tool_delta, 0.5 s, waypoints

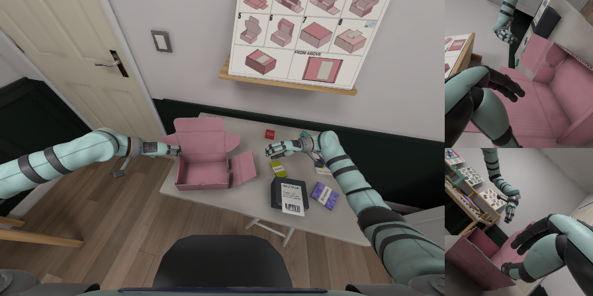R 193 482 334, -71 71 -4, -71 -71 -4, 23, tips 13 21 104, 17 57 105, 3 57 105. L -189 448 312, 16 91 39, -97 21 -9, 67, tips -12 13 96, 17 -65 106, 2 -68 105. Base. Head 0 47. Camera 1395, 0 79 61, 100 0 0

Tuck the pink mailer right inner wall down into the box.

R502472527502505503526t500485500i500515500m500515500 L518511563502502505478t525480509i500501499m501504500 B500500500 E501500
